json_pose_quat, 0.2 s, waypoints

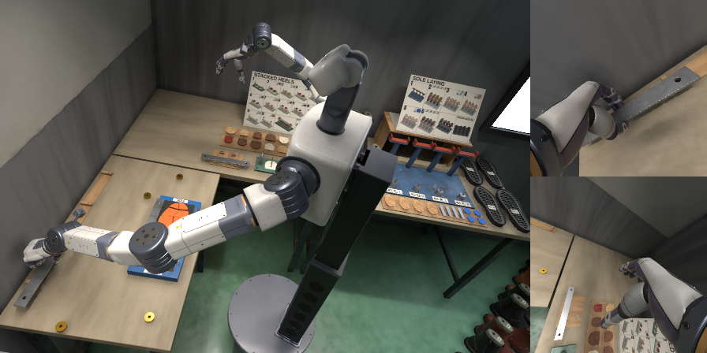R 539 -317 432, 0 0 -100, 100 0 0, 96, tips 15 -12 123, 21 106 124, 4 106 125, -13 107 122, -28 104 102. L 698 505 46, 4 2 -100, -94 -35 -5, 27, tips 15 -25 124, 24 -67 125, 6 -67 125, -10 -42 56, -22 -42 51. Camera -39 786 1066, 22 -70 -68, -89 -43 16
{"right": {"position": [0.539, -0.317, 0.432], "rotation": [0.000, -0.707, -0.707, 0.000], "gripper": 0.096, "thumb": [0.015, -0.012, 0.123], "index": [0.021, 0.106, 0.124], "middle": [0.004, 0.106, 0.125], "ring": [-0.013, 0.107, 0.122], "little": [-0.028, 0.104, 0.102]}, "left": {"position": [0.698, 0.505, 0.046], "rotation": [0.019, -0.822, 0.569, -0.012], "gripper": 0.027, "thumb": [0.015, -0.025, 0.124], "index": [0.024, -0.067, 0.125], "middle": [0.006, -0.067, 0.125], "ring": [-0.010, -0.042, 0.056], "little": [-0.022, -0.042, 0.051]}}

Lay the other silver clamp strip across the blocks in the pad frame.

{"right": {"position": [0.538, -0.317, 0.432]}, "left": {"position": [0.698, 0.504, 0.056], "gripper": 0.013, "thumb": [0.016, -0.041, 0.120], "index": [0.023, -0.061, 0.123], "middle": [0.006, -0.059, 0.122], "little": [-0.022, -0.041, 0.051]}}
